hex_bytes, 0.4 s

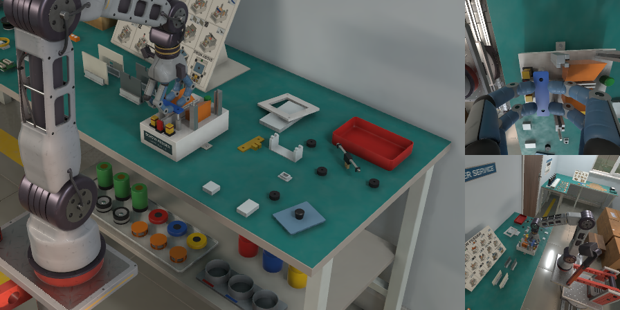R -133 986 1529, 0 100 0, 67 0 74, 17, tips 18 -17 130, 18 15 130, -18 16 130, -18 -16 130. Base. Camera 1100, 1 59 80, 100 -2 0

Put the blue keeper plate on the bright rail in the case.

800800831800800800FC9800800800800800800800800800800800800800800800
